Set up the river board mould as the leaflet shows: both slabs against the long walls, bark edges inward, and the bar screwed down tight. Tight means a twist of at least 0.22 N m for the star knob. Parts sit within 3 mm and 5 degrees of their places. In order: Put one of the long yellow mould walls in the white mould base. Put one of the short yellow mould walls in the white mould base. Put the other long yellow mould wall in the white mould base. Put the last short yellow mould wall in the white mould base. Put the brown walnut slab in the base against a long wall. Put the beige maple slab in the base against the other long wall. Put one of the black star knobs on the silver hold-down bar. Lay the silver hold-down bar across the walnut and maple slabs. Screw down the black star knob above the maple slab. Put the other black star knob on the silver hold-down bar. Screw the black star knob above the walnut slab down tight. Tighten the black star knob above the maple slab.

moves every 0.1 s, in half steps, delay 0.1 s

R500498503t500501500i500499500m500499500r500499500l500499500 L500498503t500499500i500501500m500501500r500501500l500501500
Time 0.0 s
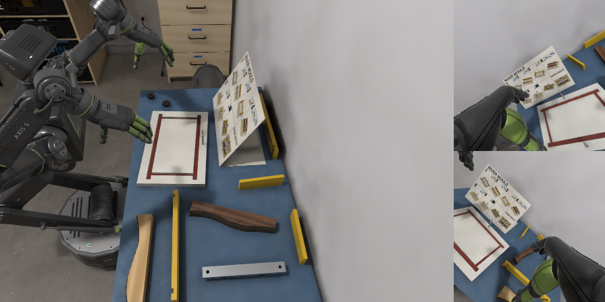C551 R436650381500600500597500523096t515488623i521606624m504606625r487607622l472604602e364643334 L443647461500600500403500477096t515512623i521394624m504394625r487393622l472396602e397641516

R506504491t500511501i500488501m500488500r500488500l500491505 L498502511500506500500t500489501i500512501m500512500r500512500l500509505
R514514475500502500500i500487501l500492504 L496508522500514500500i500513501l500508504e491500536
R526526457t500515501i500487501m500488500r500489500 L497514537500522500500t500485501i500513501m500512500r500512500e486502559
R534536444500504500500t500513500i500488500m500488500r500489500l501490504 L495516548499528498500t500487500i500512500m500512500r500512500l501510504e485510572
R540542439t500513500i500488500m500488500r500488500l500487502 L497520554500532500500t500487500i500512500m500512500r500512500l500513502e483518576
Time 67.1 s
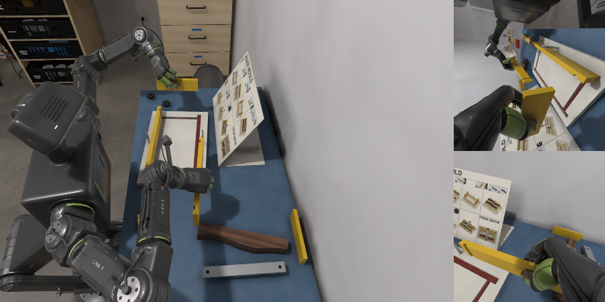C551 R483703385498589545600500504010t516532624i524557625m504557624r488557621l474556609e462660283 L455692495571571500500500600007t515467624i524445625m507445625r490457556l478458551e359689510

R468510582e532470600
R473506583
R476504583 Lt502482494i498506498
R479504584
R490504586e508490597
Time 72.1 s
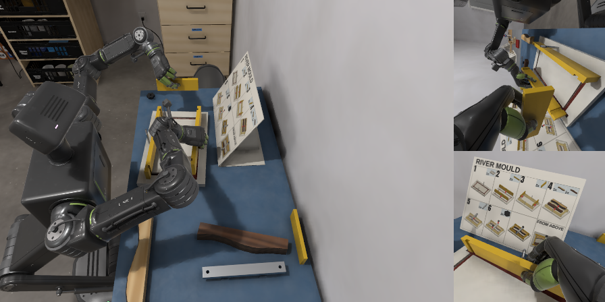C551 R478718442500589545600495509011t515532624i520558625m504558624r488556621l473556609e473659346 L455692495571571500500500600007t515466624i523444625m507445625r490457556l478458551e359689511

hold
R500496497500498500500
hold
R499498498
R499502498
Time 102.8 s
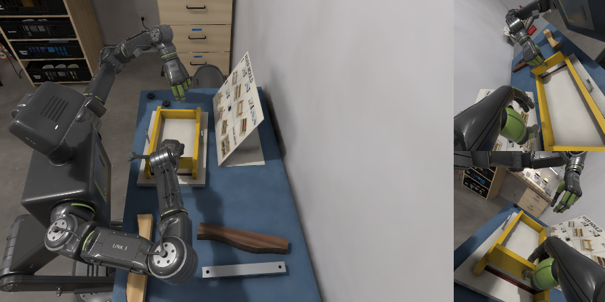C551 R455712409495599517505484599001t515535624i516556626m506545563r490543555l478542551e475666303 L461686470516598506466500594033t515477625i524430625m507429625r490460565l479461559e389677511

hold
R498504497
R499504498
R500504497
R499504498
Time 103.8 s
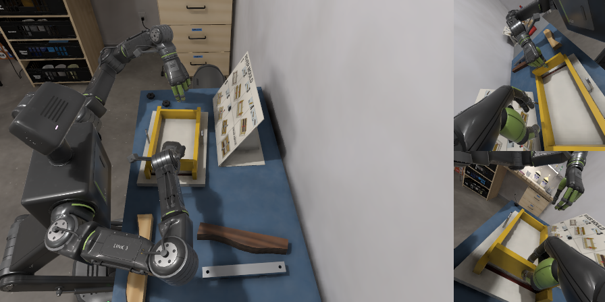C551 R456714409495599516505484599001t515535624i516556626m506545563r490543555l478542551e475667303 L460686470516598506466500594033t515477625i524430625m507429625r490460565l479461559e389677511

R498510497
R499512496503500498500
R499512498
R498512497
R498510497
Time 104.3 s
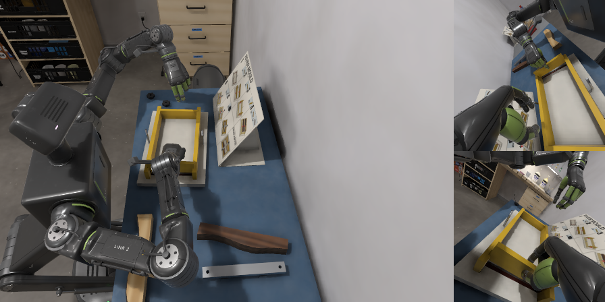C551 R456717409496598518505482598001t515535624i516556626m506545563r490543555l478542551e475669302 L460686470516598506466500594033t515477625i524430625m507429625r490460565l479461559e389677511

R498510497
R499512498502500499500
R498512497
R498510497
R499510498
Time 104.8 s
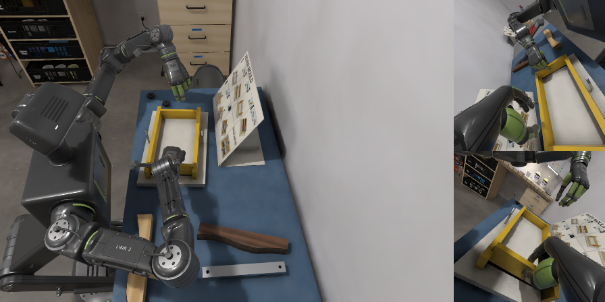C551 R455721409497598519505482598001t515535624i516556626m506545563r490543555l478542551e476672302 L461686470516598506466500594033t515477625i524430625m507429625r490460565l479461559e389677511

R499508498
R498506497
R498506497
R499506498
R499506498
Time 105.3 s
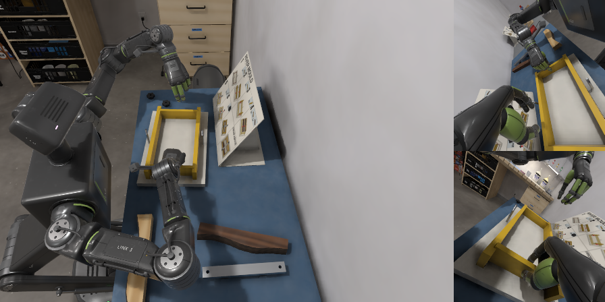C551 R456724409497598519505482598001t515535624i516556626m506545563r490543555l478542551e476673303 L461686470516598506466500594033t515477625i524430625m507429625r490460565l479461559e389677511

R499504498
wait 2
R500500497t502509497i501492497
R500498497t501500500i500499500
Rt500498500i500502500
Rt500496500i500504500
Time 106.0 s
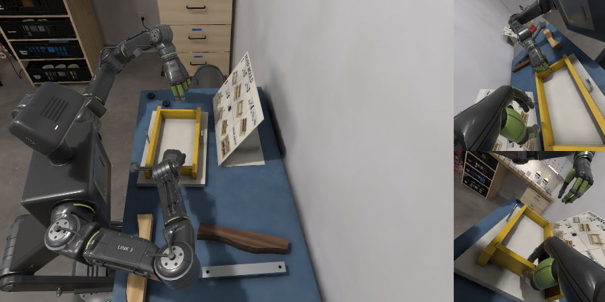C551 R456725409497598519505482598002t515534624i516557626m506545563r490543555l478542551e476674303 L460686470516598506466500594033t515477625i524430625m507429625r490460565l479461559e389677511

Rt500490500i499512499m500500502r500499502l500499501
Rt500489500i499513499m500497504r500496503l500499503
Rt500495500i499508500m500500505r500499505l500499503
Ri500502500m500498506r500499504l501498506
R498494497m500500506r500500507l500500503 Lt500506500i500494500m500494500
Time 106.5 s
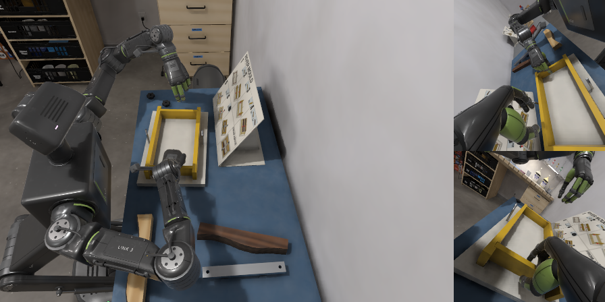C551 R456725409497598519505482598018t515524624i515570625m506544567r490541559l478541554e476674303 L460686470516598506466500594033t515477625i524430625m507429625r490460565l479461559e389677511

R499474498m500500505r500499505l500500503e494480499 Lt500517500i500482500m500482500
R499452498i500499500m500501504r500500504l500500502 Lt500521500i500479500m500479500
R500430493502502499500m500500502r500500502l501499503
R503416483500508497500m500500502
R510420463500512497500e471460459
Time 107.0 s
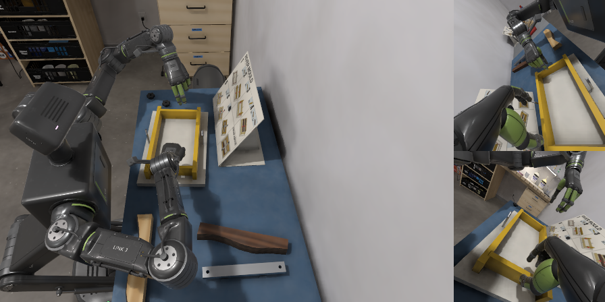C551 R456713408497598519506481598016t515525624i515569625m506543573r490540566l479539559e474668301 L460686470516598506466500594074t515497625i524408625m507408625r490460565l479461559e389678511

R516432444502514496500 L500498493500498500500
R520444429502516496500 L506498474502492499500
R523456419500516497500 L514500451502484499500
R526468415500518497500 L523500429502476499500e523480494
R527478414499520498500 L530500415503472498500
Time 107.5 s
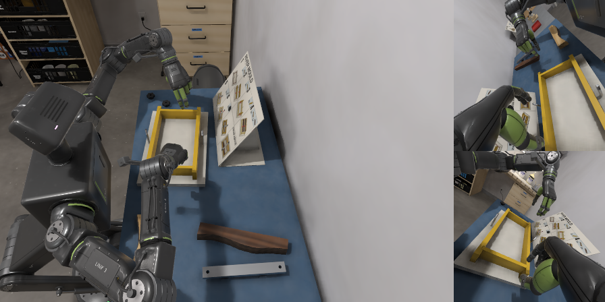C551 R462697391504598520520479596016t515525624i515569625m507543574r490540566l479539560e464664284 L463686463516598508458500591076t515499625i524408625m507408625r490460565l479461559e390676511

R528484416500524500500 L530500412502470496500
R530488415500528500500 L529502413502468496500
R531488416498530501500 L530500415502466496500e551458471
R531488416498528501500e441526449 L532502413500466497500
R531488416499528498500 L533506412500466497500
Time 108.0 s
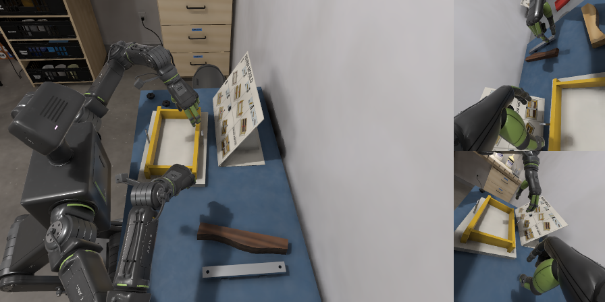C551 R471693365509598519546479586016t515525624i515569625m507543574r490540566l479539560e446672262 L472687437514598516430499572076t515499625i524408625m507408625r490460565l479461559e406664503

R531488416499528498500 L534508414502466496500
R530492415498526501500 L534508417502470496500
R529490413498526501500 L533506422501476494500
R528490416499528498500 L531506426501498494500
R527494417499528498500 L530506432502520496500e545492456
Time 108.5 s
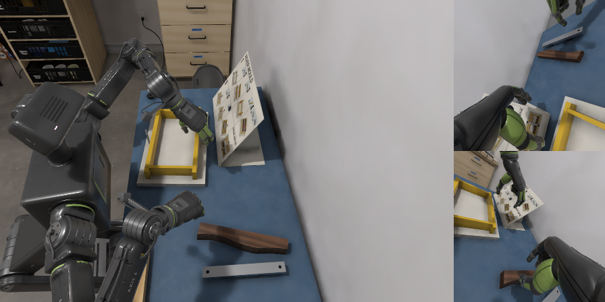C551 R479691343513598516565479573016t515525624i515569625m507543574r490540566l479539560e433680254 L481689416513597521416500554076t515499625i524408625m507408625r490460565l479461559e422655490

R525496418498528501500 L529506435502532496500
R521498416498528501500 L528506436501534494500
R517500417499530498500 L529510437499534496500
R511502416499530498500 L529514437500534497500
R507504414497530500500 L530514439502534496500e539514458
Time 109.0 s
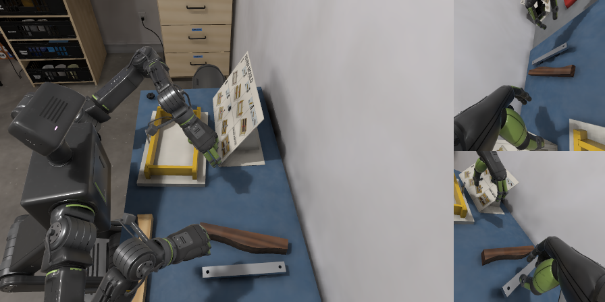C551 R485691319517598512582479553016t515525624i515569625m507543574r490540566l479539560e421689249 L490692397522596517436501577076t515499625i524408625m507408625r490460565l479461559e434656478

R502508413498530501500e457538494 L531512441501534494500
R496508412500530500500 L533514440501532494500
R492508413499530498500 L533516440501532494500
R486510412497530500500 L531516441502534496500
R484510413498528501500 L533516442502534496500
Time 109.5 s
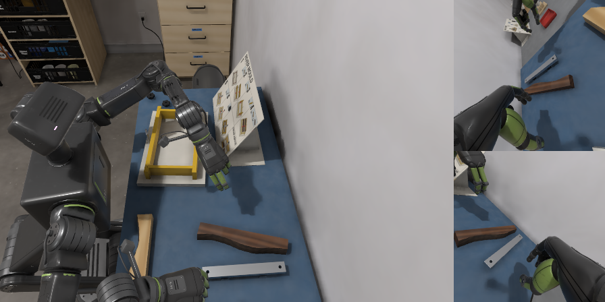C551 R485694294520598506594479527016t515525624i515569625m507543574r490540566l479539560e408698248 L500696379530595511463501593076t515499625i524408625m507408625r490460565l479461559e445661466

R483512421498526501500e461532504 L535520443501532494500
R484514433500522500500 L537522442499532496500
R487510450500518500500 L534526441500534497500
R488506467497512500500 L532530438502532496500e521520426
R493502483497506500500 L533538437500528497500e515516421
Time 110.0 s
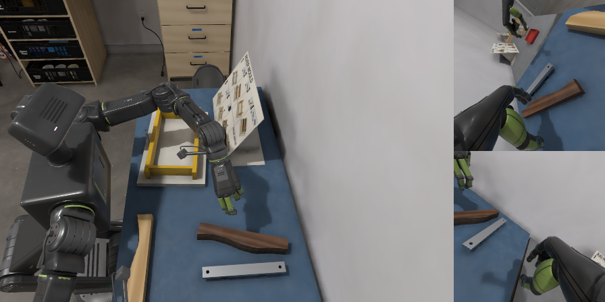C551 R481698275521598502598479507016t515525624i515569625m507543574r490540566l479539560e397706249 L510703362535594502494500600076t515499625i524408625m507408625r490460565l479461559e454671449

R498500497 L535544438499526498500
L533548447499524498500
R500498503500500500500 L531544453500520497500
L522534465499514498500
L514524475499510498500
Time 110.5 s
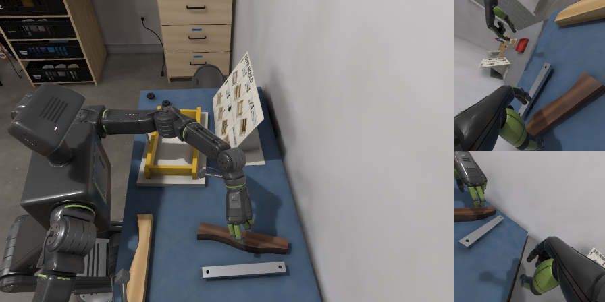C551 R481698273521598501598479505016t515525624i515569625m507543574r490540566l479539560e396706249 L519715346535594494516500599076t515499625i524408625m507408625r490460565l479461559e456680426

R498496504 L507510490
L500502497502502499500
hold
hold
L498498504
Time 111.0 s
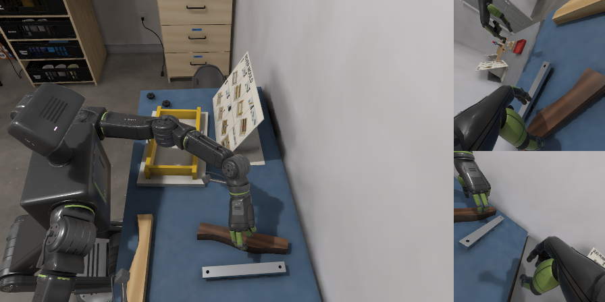C551 R481698273521598501598479505016t515525624i515569625m507543574r490540566l479539560e396706249 L520718343535593493520500598076t515499625i524408625m507408625r490460565l479461559e455682418

hold
R498498504
R499498506
hold
hold
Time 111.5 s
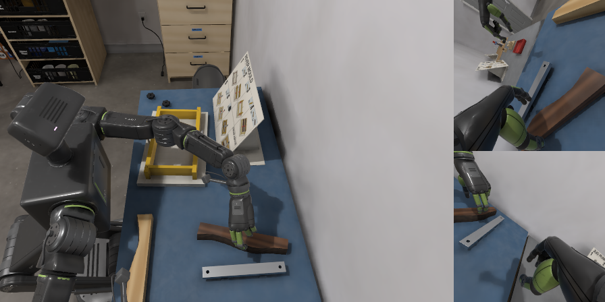C551 R481698274521598501598479505016t515525624i515569625m507543574r490540566l479539560e396706249 L520718343535593493520499598076t515499625i524408625m507408625r490460565l479461559e456682418

hold
L500516503
L498536504498500501500
L498544504
L498544504
L498542504
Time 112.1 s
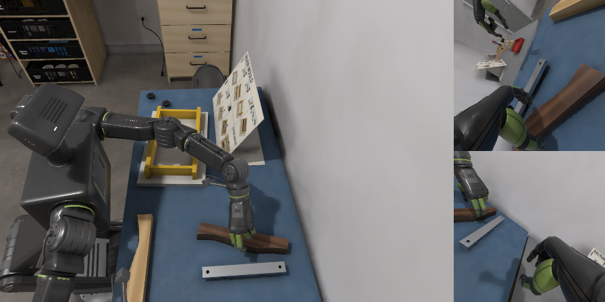C551 R481698274521598501598479505016t515525624i515569625m507543574r490540566l479539560e396706249 L521724344535594493520500598076t515499625i524408625m507408625r490460565l479461559e456686420

L499538506e501516504
L500522503
L500504503
hold
hold
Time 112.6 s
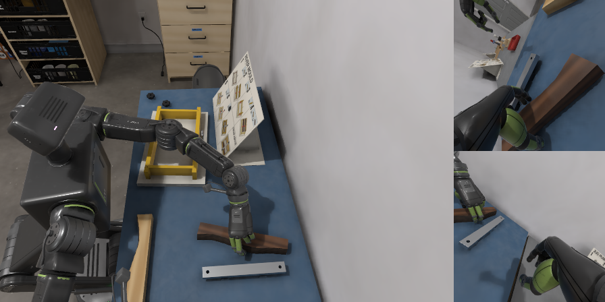C551 R481698274521598501598479505016t515525624i515569625m507543574r490540566l479539560e396706249 L521732344535593493520500598076t515499625i524408625m507408625r490460565l479461559e456690421

hold
hold
L498498504
L497498507
hold
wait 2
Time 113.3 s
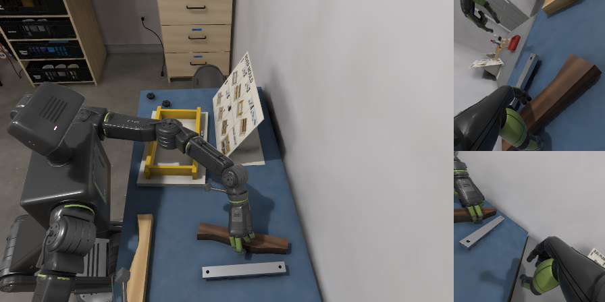C551 R481698274521598501598479505016t515525624i515569625m507543574r490540566l479539560e396706249 L521732345535593493520500598076t515499625i524408625m507408625r490460565l479461559e456690422

Lt500496500i500505500m500505500
hold
Lt500496500i500505500m500505500
Lt500496500i500505500m500505500
Lt500496500i500505500m500505500
Lt500496500i500505500m500505500
